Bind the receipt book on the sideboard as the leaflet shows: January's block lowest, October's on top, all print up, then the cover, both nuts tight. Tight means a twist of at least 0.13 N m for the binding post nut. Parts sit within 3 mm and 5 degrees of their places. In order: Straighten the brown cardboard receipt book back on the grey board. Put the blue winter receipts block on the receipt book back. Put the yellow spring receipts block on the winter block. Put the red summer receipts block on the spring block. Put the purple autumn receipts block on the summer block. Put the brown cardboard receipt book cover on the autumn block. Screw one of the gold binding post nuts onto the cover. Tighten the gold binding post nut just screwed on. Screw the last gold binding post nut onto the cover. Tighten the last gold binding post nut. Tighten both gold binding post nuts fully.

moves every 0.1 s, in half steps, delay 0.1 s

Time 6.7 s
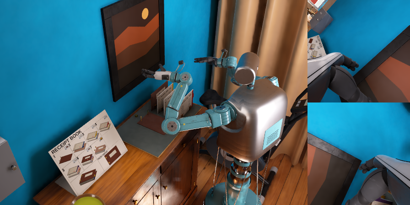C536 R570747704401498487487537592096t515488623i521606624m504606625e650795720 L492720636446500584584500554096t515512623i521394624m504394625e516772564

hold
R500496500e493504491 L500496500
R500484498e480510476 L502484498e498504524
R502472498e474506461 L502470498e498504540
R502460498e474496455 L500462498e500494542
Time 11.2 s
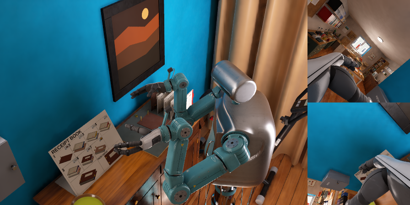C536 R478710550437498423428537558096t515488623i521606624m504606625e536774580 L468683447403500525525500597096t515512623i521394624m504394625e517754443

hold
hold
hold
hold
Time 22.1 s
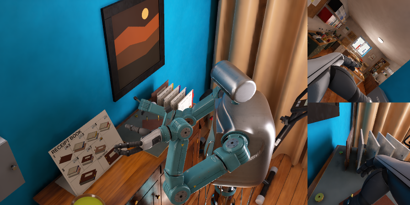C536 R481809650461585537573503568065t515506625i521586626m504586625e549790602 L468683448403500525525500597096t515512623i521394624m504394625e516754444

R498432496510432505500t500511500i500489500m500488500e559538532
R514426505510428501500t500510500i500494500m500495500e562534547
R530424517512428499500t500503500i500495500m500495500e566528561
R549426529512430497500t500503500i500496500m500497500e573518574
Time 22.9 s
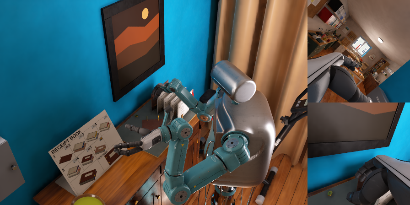C536 R499783660445584496480491598036t515521624i521571625m504573625e581797628 L468683448403500525525500597096t515512623i521394624m504394625e516754444

R609480577503442492500t499500500i500501500m500500501e604478563
R612488580503446490500t500499500i500501500e593474550
R612494580501450490500t500499500
R609498577501452492500
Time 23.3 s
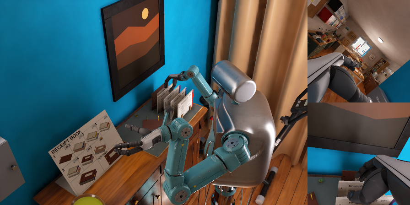C536 R523780676456587478443492582037t515521624i521572625m504573626e601792640 L468683448403500525525500597096t515512623i521394624m504394625e516754444

R601504573501458492500
R592510566501464492500
R577514554501470492500
R560516542501476494500
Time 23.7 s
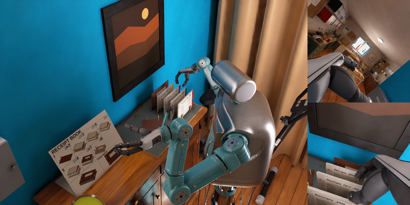C536 R543782689468589468423495563037t515521624i521572625m504573626e610786646 L468683448403500525525500597096t515512623i521394624m504394625e516754444

R538516524501484494500
R515518508
R500516498
hold
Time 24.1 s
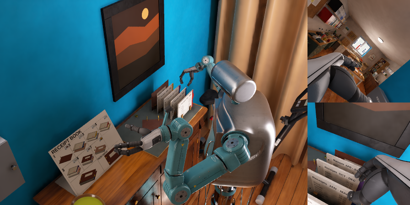C536 R548785692473590466418497558037t515521624i521572625m504573626e612784647 L468683448403500525525500597096t515512623i521394624m504394625e516754444

R498502498
hold
hold
R496508496t500504500i500495500m500494499
R491520493
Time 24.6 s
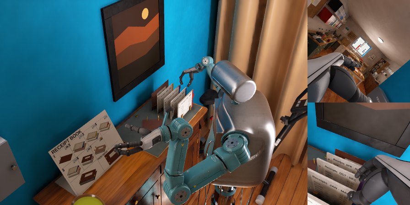C536 R548786692473590466418497558036t515521624i521572625m504572626e612785646 L468683448403500525525500597096t515512623i521394624m504394625e516754444

R487536487t500504500i500495500m500494500
R484546482500500502500t500504500i500495500m500495500
R484554480i500495500m500496500
R484554480t500503500i500495500m500495500
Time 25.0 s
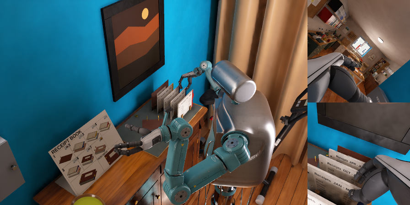C536 R545795688472590466418496558024t515526624i521565625m504565625e612790641 L468683448403500525525500597096t515512623i521394624m504394625e516754444

R486544482t500503500i500495500m500495500
R491530487t500504500i500495500m500495500
R497514494t500504500i500495500m500495500
R498504500t500504500i500495500m500495500
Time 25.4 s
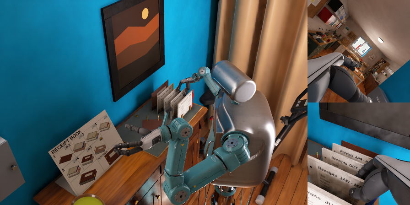C536 R543802686472590466418496558014t515530624i521559626m504559625e612793637 L468683448403500525525500597096t515512623i521394624m504394625e516754444

Rt500504500i500495500m500495500
Rt500504500i500494500m500495500
R500500500t500504500i500494500m500495500
Rt500504500m500495500
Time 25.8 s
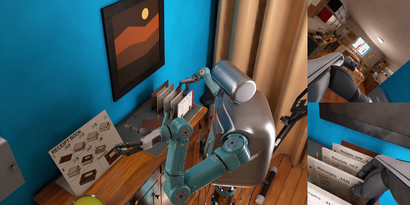C536 R542802686472590466418496558005t516534624i521554626m504554626e612793637 L468683448403500525525500597096t515512623i521394624m504394625e516754444

Rt500504499i500496498m500498499
Rt501515495i499490495m501496497
Rt503525489i498484492m501493495
Rt503528488i498482491m501491495
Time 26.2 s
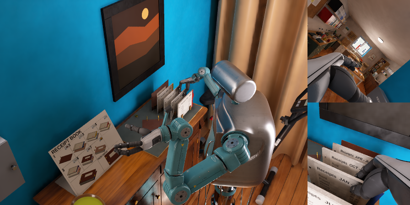C536 R542802686472590466418496558002t515536624i521552625m504553625e612793637 L468683448403500525525500597096t515512623i521394624m504394625e516754444

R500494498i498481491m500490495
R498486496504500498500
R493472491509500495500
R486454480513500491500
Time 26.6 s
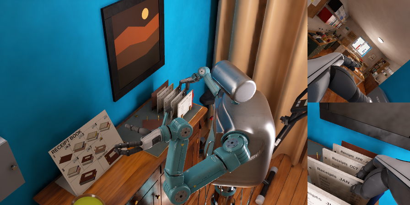C536 R542799685473591469418496558001t515536624i522551625m503552625e612792638 L468683448403500525525500597096t515512623i521394624m504394625e516754444

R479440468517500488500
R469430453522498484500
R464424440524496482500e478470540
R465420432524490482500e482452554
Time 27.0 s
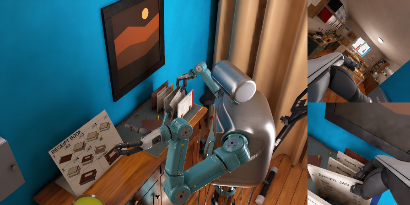C536 R536786676484597483417496556001t515535624i523551625m503552625e610788644 L468683448403500525525500597096t515512623i521394624m504394625e516754444

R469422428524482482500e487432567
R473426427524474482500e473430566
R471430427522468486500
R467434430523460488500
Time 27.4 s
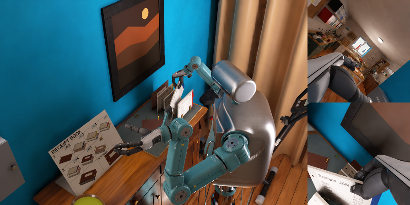C536 R530770661497600500409498541001t515535624i523551625m502552625e605773657 L468683448403500525525500597096t515512623i521394624m504394625e516754444

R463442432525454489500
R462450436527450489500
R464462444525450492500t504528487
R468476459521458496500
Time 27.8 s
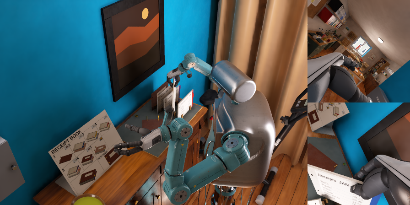C536 R523760649502598521400501508001t515535624i523551625m502552625e598752667 L468683448403500525525500597096t515512623i521394624m504394625e516754444

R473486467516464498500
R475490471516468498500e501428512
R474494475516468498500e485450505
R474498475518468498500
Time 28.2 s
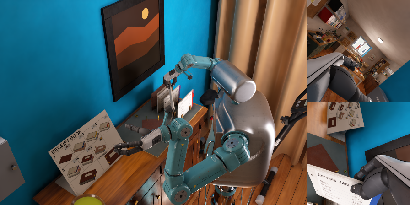C536 R518758643499594534401505484001t515536624i523551625m502552625e597738669 L468683448403500525525500597096t515512623i521394624m504394625e516754444

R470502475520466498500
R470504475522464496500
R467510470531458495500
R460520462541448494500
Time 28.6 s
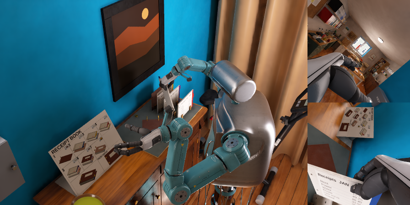C536 R511759638490587549409512460001t515536624i523551625m502552625e585746667 L468683448403500525525500597096t515512623i521394624m504394625e516754444

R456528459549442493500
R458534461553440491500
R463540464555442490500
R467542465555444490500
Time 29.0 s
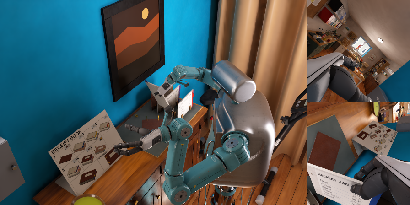C536 R501765631470565569434538435001t515536624i523551625m502552625e573752662 L468683448403500525525500597096t515512623i521394624m504394625e516754444

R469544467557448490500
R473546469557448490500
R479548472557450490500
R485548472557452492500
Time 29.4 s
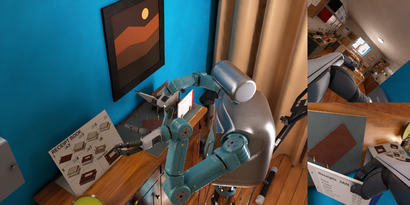C536 R495774625446538575463570438001t515536624i523551625m502552625e566757658 L468683448403500525525500597096t515512623i521394624m504394625e516754444

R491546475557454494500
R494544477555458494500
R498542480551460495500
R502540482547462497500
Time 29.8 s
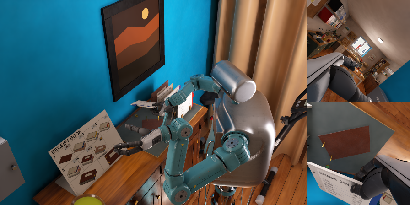C536 R492783619424512564483591463001t515536624i523551625m502552625e565760656 L468683448403500525525500597096t515512623i521394624m504394625e516754444

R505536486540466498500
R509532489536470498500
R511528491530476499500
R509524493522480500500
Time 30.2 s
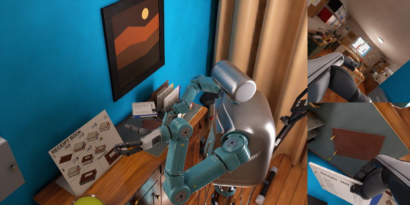C536 R493789616412498547491599486001t515535624i523551625m502552625e568762656 L468683448403500525525500597096t515512623i521394624m504394625e516754444

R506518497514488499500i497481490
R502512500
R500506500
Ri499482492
